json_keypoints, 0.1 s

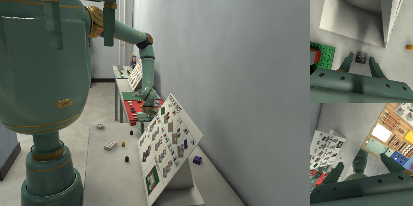R 451 -147 528, 0 0 -100, 0 -100 0, 110. L 227 415 17, 19 -19 -96, -68 -73 0, 48. Base. Camera 797 -432 567, -51 79 -34, 83 55 6
{"right": {"points": [451.6, -147.3, 648.0, 451.3, -82.1, 528.1, 451.3, -212.1, 527.9]}, "left": {"points": [204.1, 437.4, 132.6, 204.0, 390.3, 17.2, 250.3, 439.9, 16.9]}, "base": [0.0, 0.0, 0.000]}

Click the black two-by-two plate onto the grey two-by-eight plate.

{"right": {"points": [451.8, -147.3, 647.8, 451.4, -82.1, 527.9, 451.4, -212.1, 527.8]}, "left": {"points": [204.0, 436.7, 132.5, 204.5, 390.0, 16.9, 250.6, 439.9, 16.8]}, "base": [0.3, 0.0, 0.000]}
